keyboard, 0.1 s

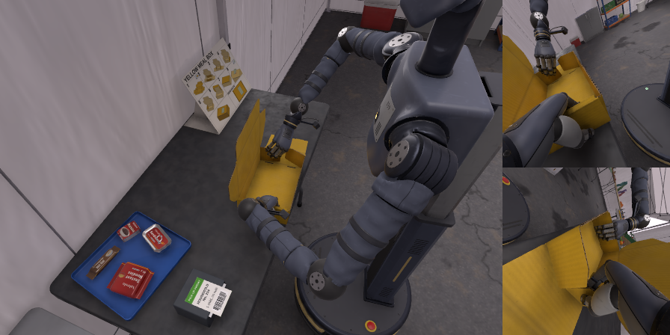R 74 957 952, -47 88 8, -16 0 -99, 0, tips 12 41 122, 17 52 124, 4 53 125, -13 54 122, -29 53 110. L 57 980 654, 20 98 -1, -31 5 -95, 5, tips 14 -36 125, 20 -56 124, 5 -56 124, -12 -56 121, -29 -57 109. Base. Camera 1759, -2 73 68, 100 3 0

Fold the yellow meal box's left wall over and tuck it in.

R> r2 w1 thumb -2 -10 3 index -1 6 2 middle 0 4 1 ring 0 3 1 little -1 2 0 L> r2 x5
